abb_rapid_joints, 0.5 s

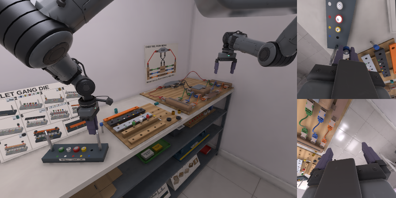R joints 30 -3 -4 74 -3 -104 9, 590 -188 256, 0 0 -100, 0 -100 0, 94. L joints -50 36 32 100 -64 -36 147, 113 535 108, 0 0 -100, 100 7 0, 22. Torso joints 786. Base. Camera -407 239 490, 91 8 -40, 8 -100 -2
T_ROB_R: MoveAbsJ [29.5,-3.3,-4.1,73.9,-3.5,-103.7,8.5], vmax, fine, tool0;
T_ROB_R: g_MoveTo 94.0;
T_ROB_L: MoveAbsJ [-50.2,35.7,32.4,99.6,-63.9,-36.1,147.0], vmax, fine, tool0;
T_ROB_L: g_MoveTo 22.2;
Set_torso [786.0];
Set_base [0.0,0.0,0.0];

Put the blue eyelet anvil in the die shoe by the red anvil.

T_ROB_R: MoveAbsJ [29.5,-3.3,-4.1,73.9,-3.5,-103.6,8.6], vmax, fine, tool0;
T_ROB_L: MoveAbsJ [-47.0,25.4,37.4,92.2,-60.8,-39.0,141.4], vmax, fine, tool0;
T_ROB_L: g_MoveTo 0.3;
Set_base [0.0,0.1,0.0];
